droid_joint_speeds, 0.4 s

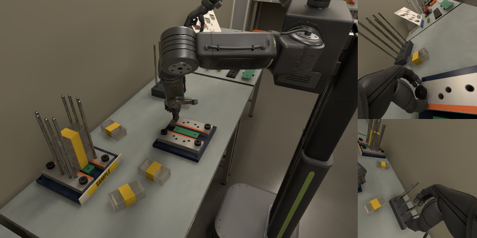R joints 126 54 -121 119 82 -51 45, 507 -167 334, 0 0 -100, 92 40 0, 38, tips 13 14 104, 20 65 106, 5 65 105, -8 34 55, -18 32 50. L joints 98 33 -146 104 4 -7 89, 469 117 55, 0 -1 -100, -52 85 -1, 38, tips 12 -14 104, 20 -65 105, 5 -65 105, -9 -34 55, -18 -32 50. Torso joints 847. Base. Camera 103 882 691, 33 -72 -61, -91 -42 1

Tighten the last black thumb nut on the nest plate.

[0.01, 0.00, 0.02, -0.01, 0.03, -0.02, -0.02, 0.53, 0.000, 0.000, 0.000, 0.000, 0.000, 0.000, 0.000, 0.000, 0.000, 0.000, 0.000, 0.000, 0.000, 0.000, 0.000, -0.32, 0.21, 0.50, 0.30, 0.53, -1.12, 0.07, 0.53, 0.000, 0.000, 0.000, 0.000, 0.000, 0.000, 0.000, 0.000, 0.000, 0.000, 0.000, 0.000, 0.000, 0.000, 0.000, -0.010, 0.000, 0.000, 0.000]
